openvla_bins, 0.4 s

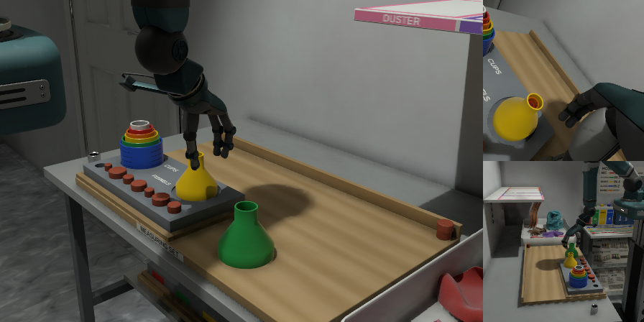R -60 -10 931, 2 93 37, 56 -32 77, 55, tips 15 12 124, 21 82 125, 4 82 125. Base. Camera 477, 1 -93 -37

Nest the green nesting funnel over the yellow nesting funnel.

147 142 93 129 155 144 148 128 128 128 128 128 128 128 128 128 128 128 128
